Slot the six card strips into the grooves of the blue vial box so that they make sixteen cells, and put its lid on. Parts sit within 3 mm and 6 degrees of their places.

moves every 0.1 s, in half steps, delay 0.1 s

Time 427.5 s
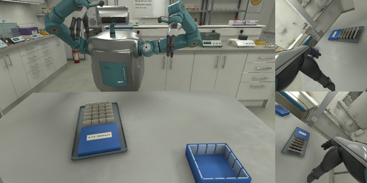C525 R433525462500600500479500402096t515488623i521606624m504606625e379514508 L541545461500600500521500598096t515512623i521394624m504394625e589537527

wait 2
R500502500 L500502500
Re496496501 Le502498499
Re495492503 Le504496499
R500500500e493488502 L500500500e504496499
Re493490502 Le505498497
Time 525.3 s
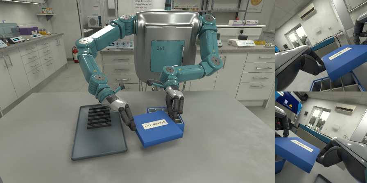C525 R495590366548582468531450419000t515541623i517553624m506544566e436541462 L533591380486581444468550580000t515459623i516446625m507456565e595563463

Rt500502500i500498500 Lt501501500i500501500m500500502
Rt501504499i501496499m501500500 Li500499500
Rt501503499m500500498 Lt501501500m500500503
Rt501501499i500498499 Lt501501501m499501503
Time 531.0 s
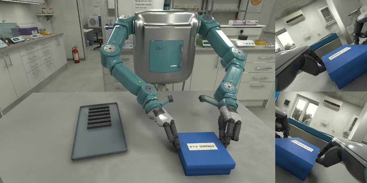C525 R532599354538579452502447415000t515539624i516555625m506544573e469547448 L572599354470581449498552585000t515460623i516446625m506456571e622554459

R515500485 Lm500500501
L494498496m500500501
Lt501501500
hold
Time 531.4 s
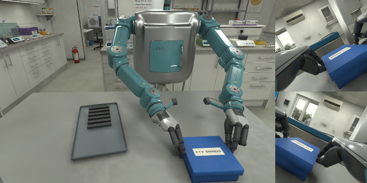C525 R534599349538579452502447415000t515539624i516555625m506544573e476548447 L574599350470581449498553585000t515461624i516445625m506456572e618553457

R502500500t500499500i500501500 L498498500t501502500i500499500m500500501
R488498501t500492501i499507501e488492497 L510496502t500508501i499492501
R476488501t500483501i499516501m500500501 L522486503t500517501i499483501m500500502
R472464499t500480500i499519500 L526464503t500520500i499480500
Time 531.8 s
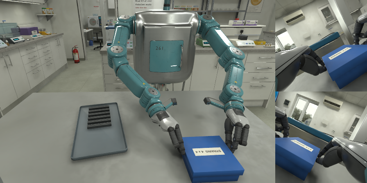C525 R534599350538579452502447415000t515537624i516557625m506544573e475547447 L574599350470581449498553585000t515463624i516444625m506456573e619553458

R478440503t500484500i499516500 L522438507
R483418519 L517418521e570442499
R487412533 L513412533i500497500
R488418536502500500500e444428500 L508420536
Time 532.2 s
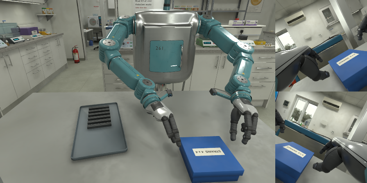C525 R529587351538579452502447415027t515518624i515576626m507544574e465538446 L579587352470580449498553585026t515482624i515424625m506456574e630545458

R491436526e462442500 L503438530t500501500
R495464512 L501466516
hold
R500500500
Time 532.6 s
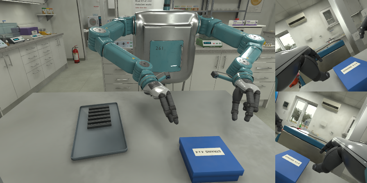C525 R527574357538579452502447415029t515516624i515577626m507544574e456527446 L580574358470580449498553585028t515483624i515423625m506456574e640537459

hold
hold
hold
hold
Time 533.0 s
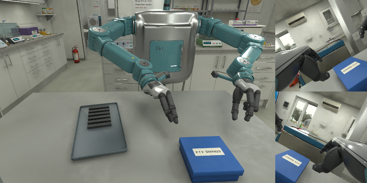C525 R527574357538579452502448415029t515516624i515577626m507544574e456527446 L580574358470581449498553585028t515483624i515423625m506456574e640537459

hold
hold
hold
hold
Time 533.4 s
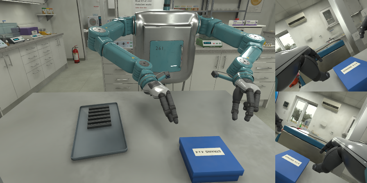C525 R527574357538579452502448415029t515516624i515577626m507544574e456527446 L580574358470581449498553585028t515483624i515423625m506456574e640537459

done
